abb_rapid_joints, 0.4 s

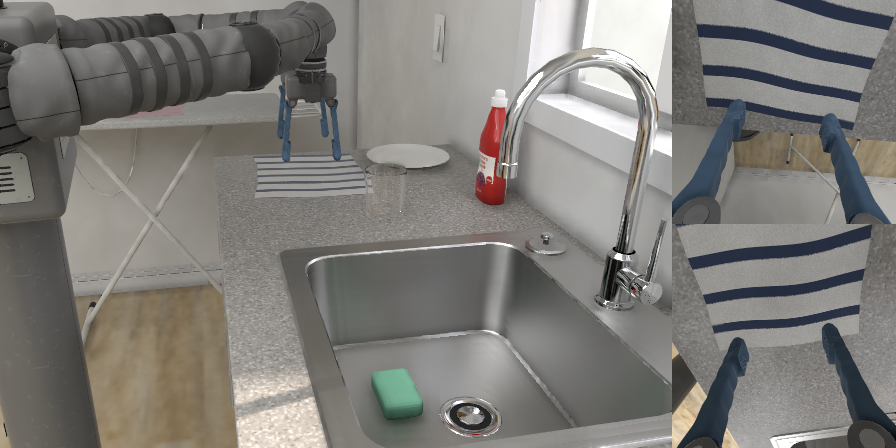R joints 94 -18 -91 46 -122 111 -52, 554 183 993, 0 0 -100, 99 -17 0, 90. L joints 86 54 -81 79 -133 117 -115, 595 410 981, 0 0 -100, -98 18 0, 91. Camera 213 -1062 1373, 28 88 -39, 95 -30 0
T_ROB_R: MoveAbsJ [93.5,-17.5,-91.3,46.3,-121.6,110.7,-52.4], vmax, fine, tool0;
T_ROB_R: g_MoveTo 90.1;
T_ROB_L: MoveAbsJ [85.7,54.0,-80.9,78.9,-132.7,116.7,-114.6], vmax, fine, tool0;
T_ROB_L: g_MoveTo 91.1;

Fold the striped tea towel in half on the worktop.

T_ROB_R: MoveAbsJ [92.4,-17.1,-91.5,47.0,-122.0,109.3,-51.3], vmax, fine, tool0;
